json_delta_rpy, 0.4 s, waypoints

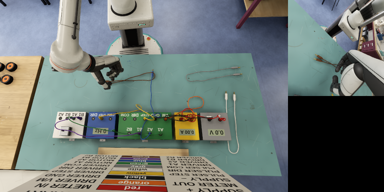R 626 -61 112, 38 22 -90, -90 29 -32, 4, tips 24 48 154, 25 85 157, 9 61 105, -14 57 94, -30 55 84. Base. Camera 933 100 774, -32 -2 -95, 8 100 -5

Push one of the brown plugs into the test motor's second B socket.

{"arm": {"position": {"x": -24.8, "y": -31.8, "z": -24.4}, "rotation": {"roll": -21.3, "pitch": 12.5, "yaw": 7.7}, "thumb": {"thumb_x": 0.1, "thumb_y": -0.1, "thumb_z": 0.0}, "index": {"index_x": -0.1, "index_y": 0.1, "index_z": 0.0}, "middle": {"middle_x": -0.1, "middle_y": 0.0, "middle_z": -0.3}, "ring": {"ring_x": -0.1, "ring_y": -0.6, "ring_z": -0.8}, "little": {"little_x": 0.3, "little_y": -0.3, "little_z": -0.4}}, "base": {"forward": 0.0, "left": 0.1, "turn_left": 0.0}}
